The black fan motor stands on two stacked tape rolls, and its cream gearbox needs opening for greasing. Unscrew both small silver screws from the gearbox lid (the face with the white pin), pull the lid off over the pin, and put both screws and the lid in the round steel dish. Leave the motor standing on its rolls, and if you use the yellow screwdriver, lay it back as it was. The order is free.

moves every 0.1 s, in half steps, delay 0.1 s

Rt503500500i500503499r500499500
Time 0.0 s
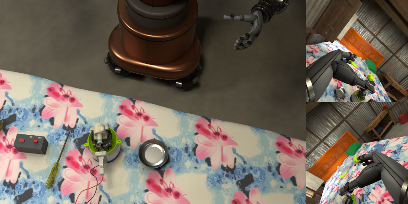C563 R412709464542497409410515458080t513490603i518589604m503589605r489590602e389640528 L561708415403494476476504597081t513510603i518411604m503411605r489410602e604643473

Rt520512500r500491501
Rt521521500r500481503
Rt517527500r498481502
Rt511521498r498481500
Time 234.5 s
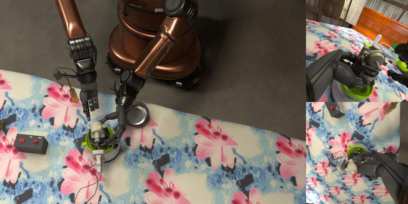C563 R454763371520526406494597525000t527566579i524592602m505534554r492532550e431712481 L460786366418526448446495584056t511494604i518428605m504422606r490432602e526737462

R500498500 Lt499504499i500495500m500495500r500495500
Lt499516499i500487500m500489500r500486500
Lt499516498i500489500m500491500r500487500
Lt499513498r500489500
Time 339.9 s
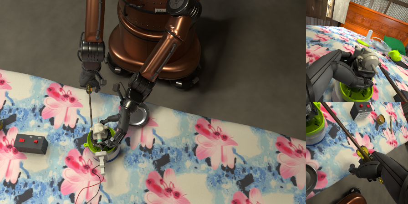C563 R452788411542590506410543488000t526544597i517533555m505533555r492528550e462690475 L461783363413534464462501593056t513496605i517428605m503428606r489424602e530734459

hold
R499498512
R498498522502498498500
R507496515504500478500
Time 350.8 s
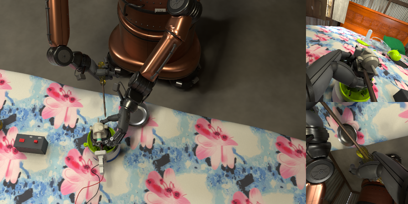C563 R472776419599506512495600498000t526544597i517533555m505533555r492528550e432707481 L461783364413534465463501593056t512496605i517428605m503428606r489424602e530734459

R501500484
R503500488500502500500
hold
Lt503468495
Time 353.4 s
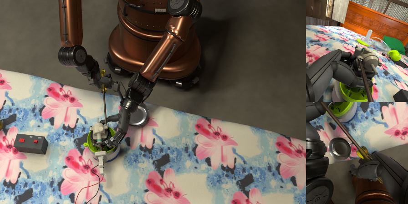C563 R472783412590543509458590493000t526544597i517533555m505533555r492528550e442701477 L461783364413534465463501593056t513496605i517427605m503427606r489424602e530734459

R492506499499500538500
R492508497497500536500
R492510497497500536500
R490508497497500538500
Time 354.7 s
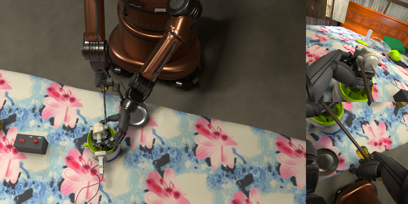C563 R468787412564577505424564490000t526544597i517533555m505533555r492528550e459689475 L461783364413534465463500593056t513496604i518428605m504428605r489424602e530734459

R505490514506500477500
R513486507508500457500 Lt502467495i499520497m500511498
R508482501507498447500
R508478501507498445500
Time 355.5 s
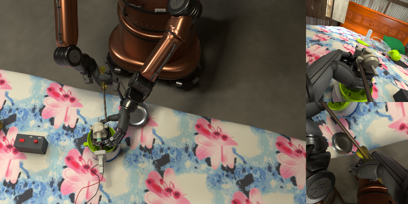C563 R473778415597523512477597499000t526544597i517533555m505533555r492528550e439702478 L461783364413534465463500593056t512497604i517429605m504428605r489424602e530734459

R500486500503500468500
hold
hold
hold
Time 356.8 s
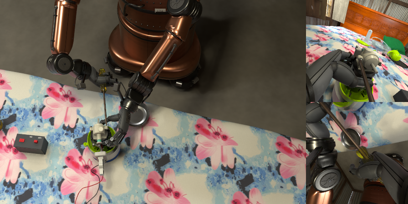C563 R473776412599506512494600501000t526544597i517533555m505533555r492528550e440719478 L461783364413534465463500593056t514496604i518427606m504427605r489424602e530734459

R498512500497498536500
R496512498497498538500
R494512499497498538500
R494510499497498538500
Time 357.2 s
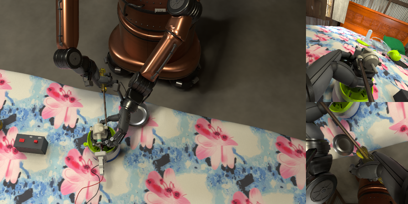C563 R473779413594532511468595498000t526544597i517533555m505533555r492528550e441705477 L461783364413534465463500593056t514496604i517427606m503427605r489424602e530734459

R494510499497498538500
R494510499497500538500
R494510497497500538500 Lt500468495m500512498
R490510497497498538500
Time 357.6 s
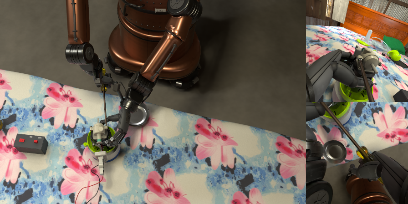C563 R471783412582557510444582495000t526544597i517533555m505533555r492528550e447695476 L461783364413534465463501593056t514496604i517427606m503427605r489424602e530734459

R490510497497498538500
R490504499499498536500
R492502499500498522500
R496500496
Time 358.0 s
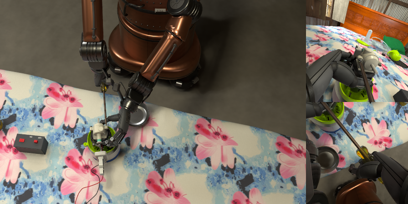C563 R468785412565576509425565492000t526544597i517533555m505533555r492528550e457690475 L461783364413534465463500593056t513496604i517427606m503427605r489424602e530734459

hold
R502496498502500502500
hold
hold
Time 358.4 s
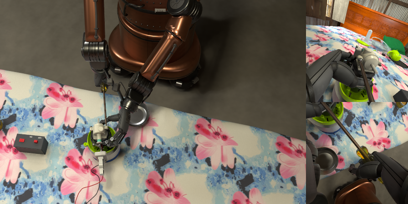C563 R468786412563577508423564492000t526544597i517533555m505533555r492528550e459690475 L461783364413534465463500593056t513496604i517427606m503427605r489424602e530734459

R497496512
R496498520502498498500
R503494516504498478500
R511490507506500455500
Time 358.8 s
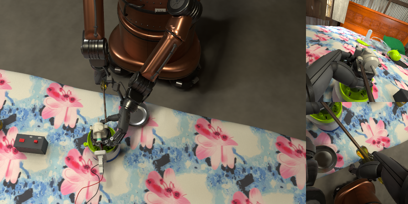C563 R468785415566575509425566492000t526544597i517533555m505533555r492528550e458688476 L461783364413534465463501593056t512497604i517428606m503428605r489424602e530734459

R508486501505500447500
R510482501505500445500
R508478501505500443500
R508478499505502443500
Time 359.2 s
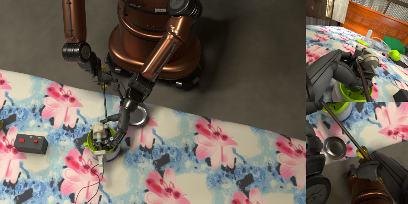C563 R472781415589543512457590496000t526544597i517533555m505533555r492528550e444695477 L461783364413534465463501593056t512497604i517428606m503428605r489424602e530734459

R506480499505502445500
R502480502506500449500
R500488502503500468500
R500496500
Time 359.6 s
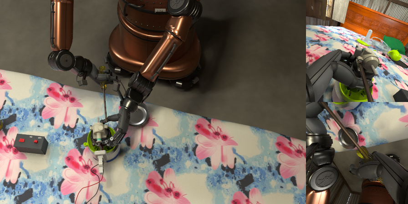C563 R473776415599506512494600501000t526544597i517533555m505533555r492528550e436711479 L461783364413534465463501593056t512497604i517428606m503428605r489424602e530734459

R500498500500500498500
hold
hold
R502498496
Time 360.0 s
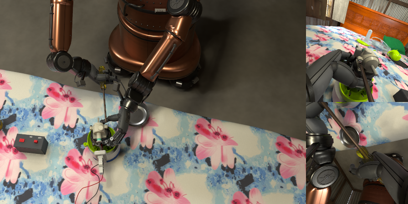C563 R473775415599503512497600500000t526544597i517533555m505533555r492528550e436714479 L461783364413534465463501593056t512497604i517428606m503428605r489424602e530734459

R501498492
R501498490
R501498490
R501498490
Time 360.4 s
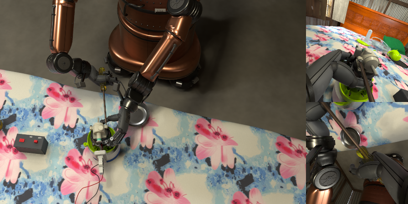C563 R473775413599504512496600501000t526544597i517533555m505533555r492528550e438717479 L461783364413534465463501593056t512497604i517428606m503428605r489424602e530734459

R501502494498500502500
R502504498497500514500
R500506500499500530500
R496510500497498536500
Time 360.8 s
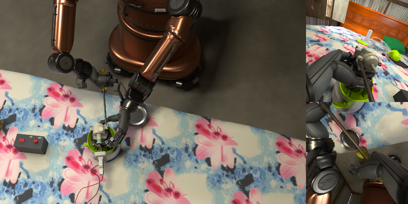C563 R473777412599511511489599499000t526544597i517533555m505533555r492528550e439716478 L461783363413534465463500593056t513496605i517428606m503427606r489424602e530734459

R498512498497498538500
R496512498497498538500
R494510499497498538500
R494510499497498538500
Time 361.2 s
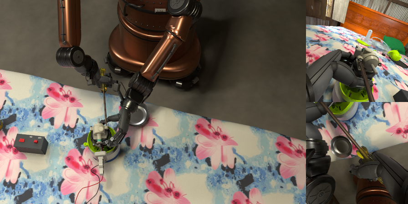C563 R472781413592538511462592496000t526544597i517533555m505533555r492528550e441702477 L461783364413534465463500593056t513496605i517428606m503427606r489424602e530734459

R492510497497498538500
R492510497497498538500
R492510499497498538500
R490504499499498538500
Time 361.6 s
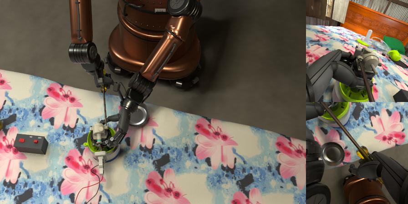C563 R470784412578562509438578493000t526544597i517533555m505533555r492528550e449694476 L461783364413534465463500593056t513496605i517428606m503427606r489424602e530734459

R490504497499498536500
R492502497500498524500
hold
hold
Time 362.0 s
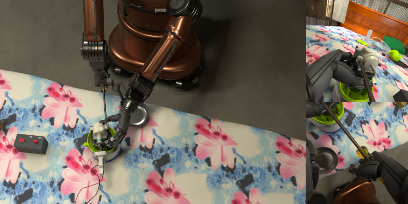C563 R468786412563577509424564491000t526544597i517533555m505533555r492528550e458690475 L461783364413534465463500593056t513496605i517428606m503427606r489424602e530734459

hold
hold
R501500510500500500500
R502498518502500496500
R503492516506498477500
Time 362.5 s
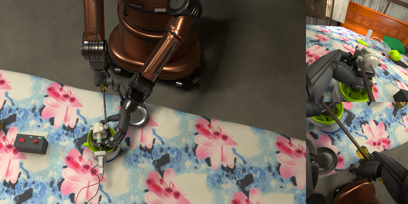C563 R468786413563577508424564491000t526544597i517533555m505533555r492528550e459688475 L461783364413534465463500593056t512496605i517428606m503428606r489424602e530734459

R511488507506500457500
R512484501505502447500
R510482499505500445500
R508480501505500443500
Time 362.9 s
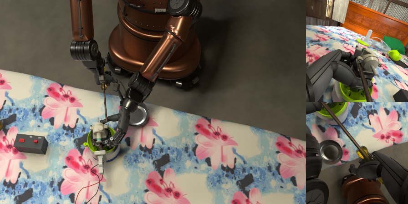C563 R471783415582557511443582494000t526544597i517533555m505533555r492528550e447692477 L461783364413534465463501593056t512496605i517428606m503428605r489424602e530734459

R508480501505502443500
R508480499505502445500
R504482500504500449500
R500486502503500468500
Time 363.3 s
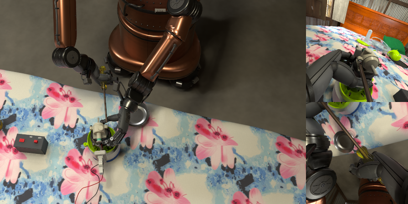C563 R473777415598518512482598499000t526544597i517533555m505533555r492528550e437707478 L461783364413534465463501593056t512496605i517428606m503428605r489424602e530734459

R498496502501500488500
hold
hold
Lt503467495i500520497r500505501
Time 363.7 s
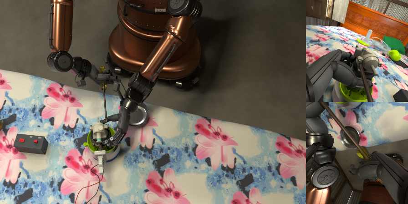C563 R473776415599503512497600500000t526544597i517533555m505533555r492528550e436714479 L461783364413534465463501593056t512496605i517428606m503428605r489424602e530734459

R500498496
R499500492
R501500490
R501500490
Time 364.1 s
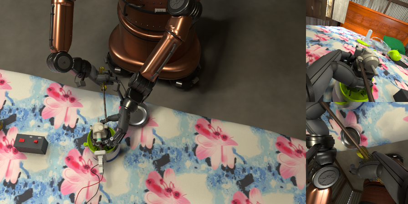C563 R473776414599503512497600499000t526544597i517533555m505533555r492528550e437716479 L461783364413534465463501593056t512497605i518428606m503428605r489424603e530734459

R501498490 Lt504467495r500504500
R499498494500500502500
R500502498499500516500
R500508500497500530500t501497502i501504498m500502499r500505500
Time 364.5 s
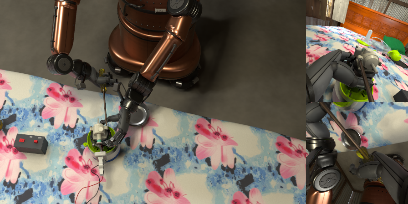C563 R473776412599504512496600500000t526544597i517533555m505533555r492528550e440719478 L461783363413534465463500593056t514496605i518427605m503427606r489424603e530734459

R498512500495500537500t502497501i501505499r500506501
R496510498497498538500t502498499i501505499m499504498r500506502
R494508499497498538500t502496500m499503496r499506501 Lt500468495i499522497
R496512496495500539500t502496499i500502495m499502493r499505499
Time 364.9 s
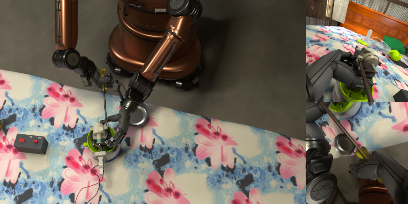C563 R473779412595528511472596497000t527542598i517535557m505534557r492530553e440705477 L461783364413534465463501593056t514496605i518427605m503427606r489424603e530734459

R496512496495500539500t501500499i500501493m500501491r499503496
R494506497497498538500
R492506497497498538500
R490510497495498539500t500501502i500501496m501500497r500503495
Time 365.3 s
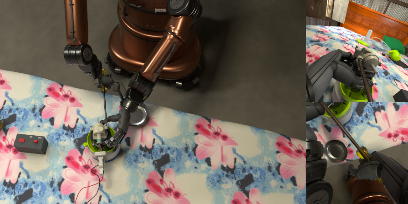C563 R471783412584554510447584494000t529540597i517535556m504534555r491530552e447696476 L461783364413534465463501593056t514496605i517427605m503427606r489424603e530734459

R490510497495498539500t500501503i501502495r501503495
R490504497497498536500t500504501m502501496r501503495
R494500497498498524500t500506499i501502494m501503495
Rt500508496m501502494
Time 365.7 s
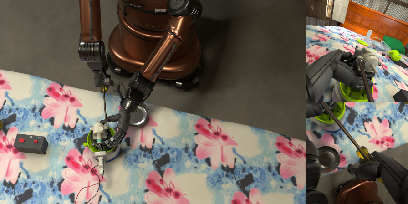C563 R468786412566575508426567492000t529541599i517534555m505533556r492529550e457690475 L461783364413534465463500593056t513496605i517427605m503427606r489424603e530734459

R498498496t500505497i500502494m500502494r500504498
Lt500468495
hold
hold
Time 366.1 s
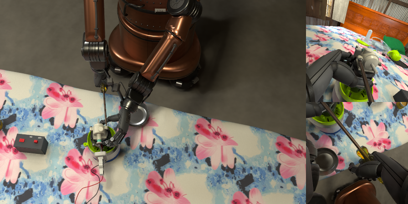C563 R468786412563577508423564491000t529545597i517534555m505533555r492529551e459690475 L461783364413534465463500593056t513496605i517427605m503427606r489424603e530734459

R497498512
R500496520502500496500
R505492516504500478500
R511486507508500457500
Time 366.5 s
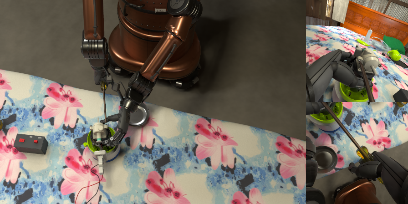C563 R468786414566575508426566491000t529545596i517534555m505533555r493529551e458688476 L461783364413534465463501593056t512496605i517428605m503428605r489424603e530734459

R510482501507500447500
R512482501505500443500
R508480501505500443500
R504476502507500445500
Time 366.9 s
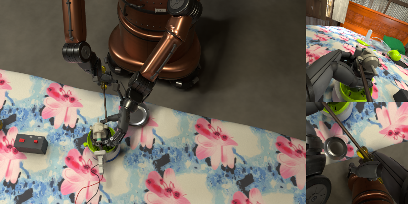C563 R472781415590543511457590495000t529545596i517534555m505533555r493529551e444695477 L461783364413534465463501593056t512496605i517428605m503428605r489424603e530734459

R506476499507502445500
R506480499505502447500
R500488502503500468500
hold
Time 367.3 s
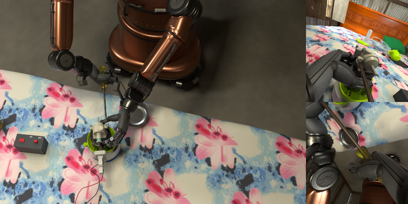C563 R473776415599505512495600500000t529546596i517534555m505533555r493529551e436711479 L461783364413534465463501593056t512496605i517428605m503428605r489424603e530734459

R502498500500500498500
hold
hold
hold
R500498496
